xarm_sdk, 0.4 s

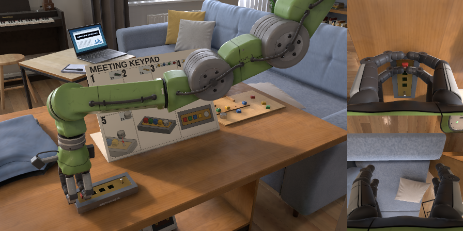R 387 -733 208, 0 0 -100, 0 100 0, 126, tips 18 -74 147, 18 74 147, -18 74 147, -18 -74 147. L 287 715 31, 0 7 -100, 100 -2 0, 3, tips 18 10 131, 18 -9 131, -18 -9 131, -18 9 131. Base. Camera -363 841 574, 75 -48 -46, -53 -85 1
right.set_servo_cartesian([387.3, -733.0, 208.3, 179.9, -0.1, 180.0])
right.set_gripper_position(850)
right.move_thumb(18.4, -73.8, 146.7)
right.move_index(18.4, 73.6, 146.7)
right.move_middle(-18.4, 73.6, 146.7)
right.move_ring(-18.4, -73.6, 146.7)
left.set_servo_cartesian([286.5, 715.2, 30.8, 179.8, -4.0, 88.6])
left.set_gripper_position(21)
left.move_thumb(18.1, 9.6, 130.9)
left.move_index(18.4, -9.4, 130.5)
left.move_middle(-18.4, -9.2, 130.5)
left.move_ring(-18.4, 9.2, 130.7)
base.move(0.0, 0.0, 0.0)

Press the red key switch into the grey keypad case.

right.set_servo_cartesian([387.4, -732.8, 208.4, 179.9, 0.0, 180.0])
left.set_servo_cartesian([286.5, 715.7, 25.0, 179.8, -4.0, 88.6])
left.move_thumb(18.1, 9.6, 131.0)
left.move_index(18.4, -9.3, 130.9)
left.move_middle(-18.4, -8.6, 130.0)
left.move_ring(-18.4, 9.5, 130.9)
base.move(-0.1, 0.1, 0.0)
